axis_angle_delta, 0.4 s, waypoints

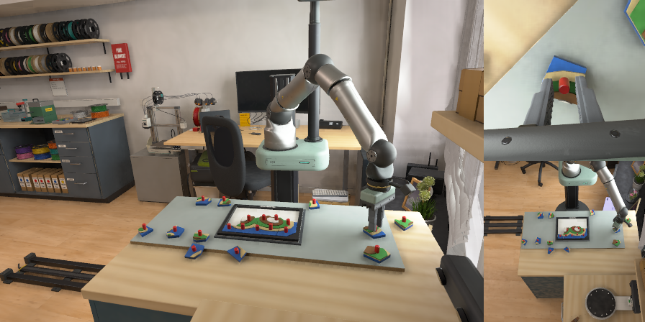R 552 343 45, 0 0 -100, 77 -63 0, 24. Base. Camera 1441 170 544, -92 -24 -31, -23 97 -6

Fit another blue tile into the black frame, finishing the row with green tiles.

position: 0.0 0.0 -0.3; gripper: 2.3
base: 0.0 0.0 0.0
